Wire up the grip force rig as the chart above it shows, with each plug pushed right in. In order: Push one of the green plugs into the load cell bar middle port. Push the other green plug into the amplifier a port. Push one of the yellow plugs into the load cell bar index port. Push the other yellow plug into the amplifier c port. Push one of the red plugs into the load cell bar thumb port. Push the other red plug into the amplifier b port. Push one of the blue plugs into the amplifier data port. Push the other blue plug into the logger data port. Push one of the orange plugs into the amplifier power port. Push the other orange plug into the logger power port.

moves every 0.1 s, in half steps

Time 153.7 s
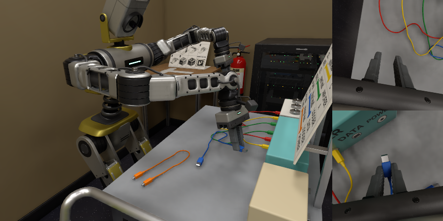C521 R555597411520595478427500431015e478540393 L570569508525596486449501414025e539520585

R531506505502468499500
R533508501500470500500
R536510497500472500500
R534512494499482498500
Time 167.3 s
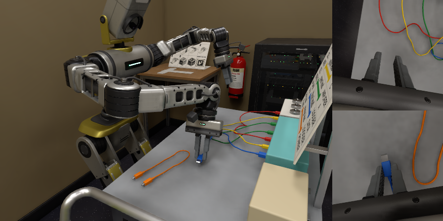C521 R524605412488596474409500541015e471545387 L570569508525596486449501414025e539521585

R498472480500484500500
R495476468500476500500
R495484461500470500500
R497490460500468500500e471484480
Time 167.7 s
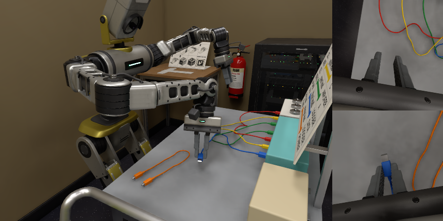C521 R523601405493596472403500523015e467542383 L570569508525596486449501414025e539521585

R498494459500470500500
R498494459500470500500
R497496460500468500500
R496494463500468500500
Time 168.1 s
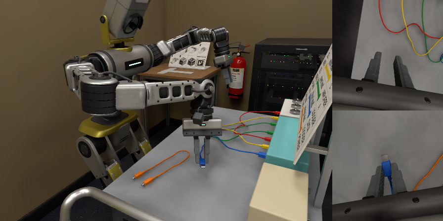C521 R523600396500596472400500499015e460539379 L570569508525596486449501414025e539521585

R496494463500468500500
R499496461499468498500
R501498460499468498500
R504498460500468500500
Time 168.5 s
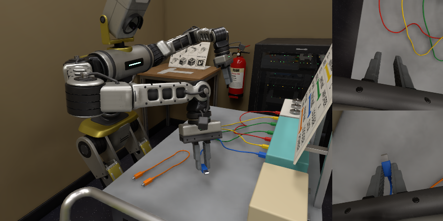C521 R523599387507596472403500475015e453539376 L570569508525596486449500414025e539521585

R506498464500468500500
R509500464500468500500e481492493
R509502464500468500500
R510502463500468500500
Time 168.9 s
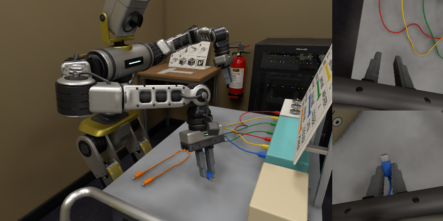C521 R525599380514596475412500452015e448538374 L570569508525596486449501414025e539520585

R510504463500470500500
R512502465500470500500
R511502465500468500500
R510502463499468498500
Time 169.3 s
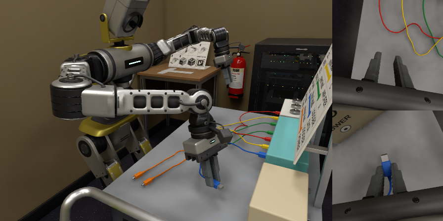C521 R527599372519596479426500433015e446539373 L570569508525596486449501414025e539520585

R509500464499468498500
R508500467500468500500
R507500470500472500500
R505500474498478501500
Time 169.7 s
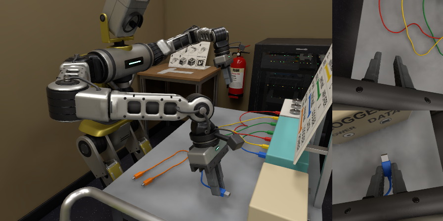C521 R529600365524596484442500418015e444540373 L570569508525596486449501414025e539520585

R505500481498484501500
R503500489500490500500
R501500495500494500500
hold
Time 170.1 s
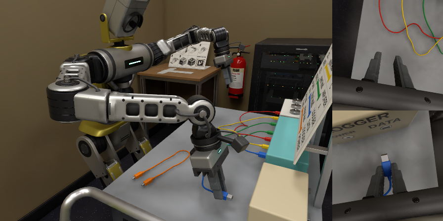C521 R529600362524596485448500414015e444540373 L570569508525596486449501414025e539520585

hold
R501500495
R505502490
R510504485
